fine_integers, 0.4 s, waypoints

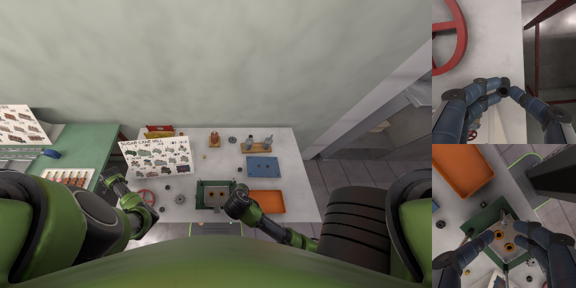R 226 -100 245, -4 4 -100, -87 50 5, 26, tips 0 -22 145, 12 21 146, -12 21 147. L 349 603 72, 1 0 -100, 20 98 0, 9, tips 0 15 144, 12 -12 146, -12 -10 146. Base. Head 0 60. Camera 98 0 1024, 50 0 -87, 0 -100 0
22553,-10005,24520,15640,-27068,-792,2554,0,-2176,14509,1152,2073,14632,-1151,2103,14656,34941,60301,7241,3176,31194,9,889,0,1487,14420,1152,-1235,14590,-1151,-989,14585,0,0,0,-10,10458

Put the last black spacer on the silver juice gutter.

22579,-10011,24516,15643,-27072,-805,2576,0,-2185,14505,1152,2085,14627,-1152,2088,14647,41137,46691,11902,5682,30870,-130,0,0,612,14062,1151,-518,14296,-1152,-336,14280,5,0,4,2,10459
